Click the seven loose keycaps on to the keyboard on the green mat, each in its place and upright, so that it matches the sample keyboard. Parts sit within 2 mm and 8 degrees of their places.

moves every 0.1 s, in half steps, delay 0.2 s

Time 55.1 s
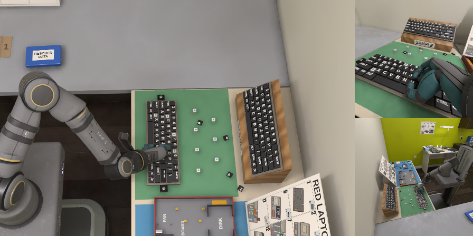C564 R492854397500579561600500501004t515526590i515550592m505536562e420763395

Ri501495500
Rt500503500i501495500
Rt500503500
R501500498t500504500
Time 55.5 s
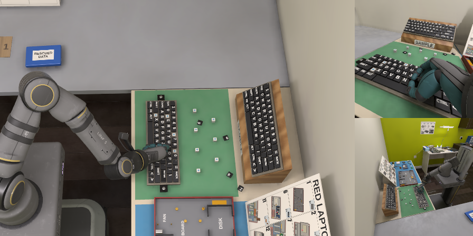C564 R492854397500579561600500501000t515530590i516545592m505536562e420763395

R501502498t500504500
R501506498t500504500
R501510498t500500499i500498499e501512507
R501512498t501503498i501495497m500500499e503514508
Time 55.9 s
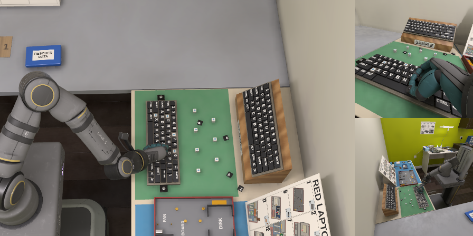C564 R492854397500579561600500501000t515533591i516543592m505536562e420763395

R501512498t501506496i501492495m500500497e503514508
R501512498t501509495i502491494
Rm500500497
Rm500500497
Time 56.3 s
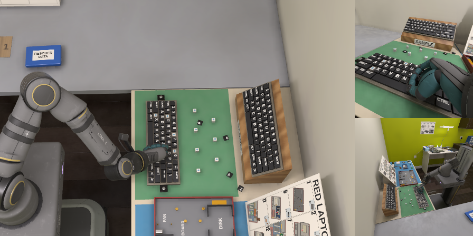C564 R492855397500579562600500501000t516534590i517542591m505536560e420765396

Ri502492495
Rm500500497
hold
Rm500500497
R501508498
R501500498m500501498
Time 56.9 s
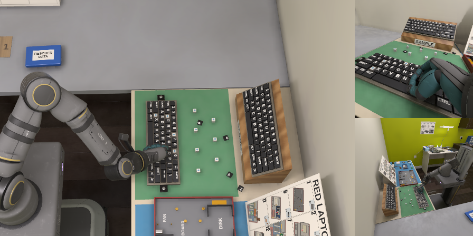C564 R492855397500579562600499501000t515534589i516542591m506537555e420765396

R503490499502502501500t501508496
R513476500504510500500t500503498i501498497m500500501
R528460502509522500500t499494502i499509500m500498504
R550456505516538499500t499487501i498516500m500499505e485476493
R572458511521554497500i498515501m500500505e486488498
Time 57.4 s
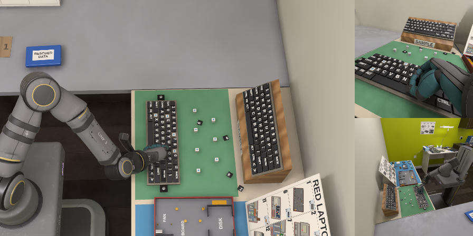C564 R493854397500578562600500500000t515534589i516542591m506537553e420764395

R588468514522564495500t500491501m500500505e487506509
R596478515522570495500t500496500m500501504e487520518
R596486515519572493500e488536527
R596492515515574491500
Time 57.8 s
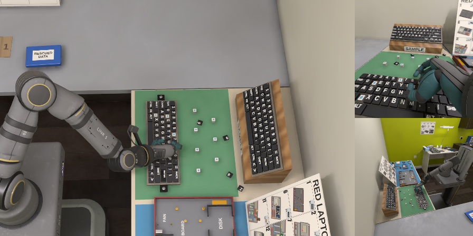C564 R503848399517572567597500476012t514522591i514558591m506536560e418761394

R594498516512572492500
R591504517510572493500
R588510518507568494500
R582516518504564495500
